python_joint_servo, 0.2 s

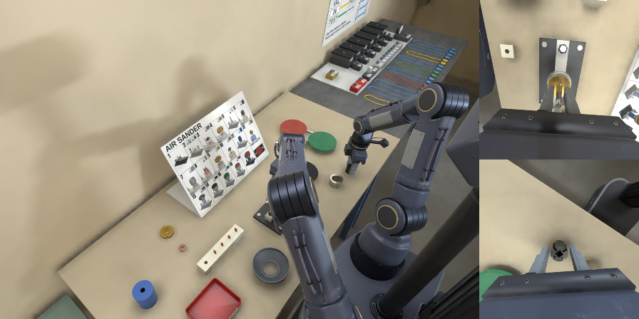R joints 28 10 -15 116 -18 42 -65, 293 -444 27, 0 1 -100, -57 82 1, 42. L joints -38 48 12 82 -24 68 -31, 405 -118 103, 0 0 -100, 100 0 0, 19. Torso joints 480. Base. Camera 89 508 969, 44 -54 -72, -77 -63 -1
right.servo_j([0.489, 0.175, -0.256, 2.031, -0.320, 0.734, -1.126])
right.gripper.move(0.042)
left.servo_j([-0.664, 0.841, 0.202, 1.434, -0.416, 1.178, -0.535])
left.gripper.move(0.019)
torso.move(0.480)
base.move(0.000, 0.000, 0.000)

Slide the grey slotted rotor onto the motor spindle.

right.gripper.move(0.020)
